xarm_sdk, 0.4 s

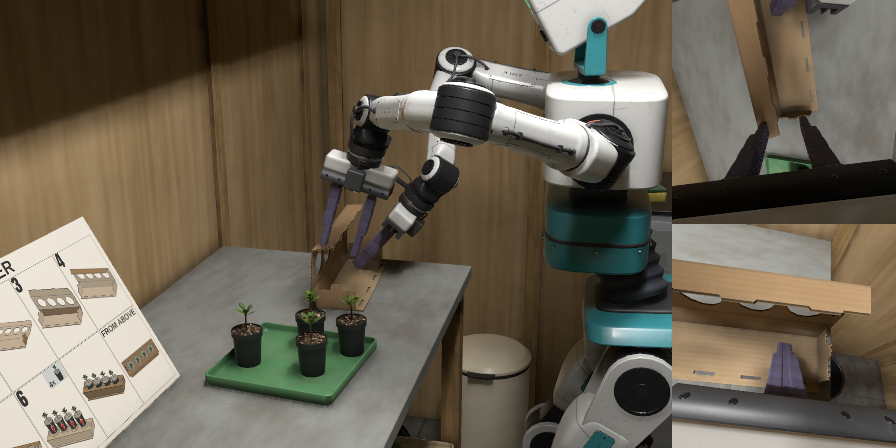R 513 8 20, 65 0 -76, -1 -100 0, 0. L 503 213 130, 28 -1 -96, -96 1 -28, 50. Base. Camera 97 1765 681, 25 -92 -30, -97 -25 -3
right.set_servo_cartesian([513.4, 7.9, 19.7, -179.7, -40.4, -0.6])
right.set_gripper_position(0)
left.set_servo_cartesian([503.1, 212.6, 130.3, -163.6, -0.4, -90.8])
left.set_gripper_position(332)
base.move(0.0, 0.0, 0.0)

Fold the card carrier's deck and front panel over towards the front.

right.set_servo_cartesian([501.1, 6.6, 30.2, -180.3, -37.5, -0.2])
right.set_gripper_position(1)
left.set_servo_cartesian([482.8, 213.6, 118.0, -164.7, -0.1, -90.7])
left.set_gripper_position(331)
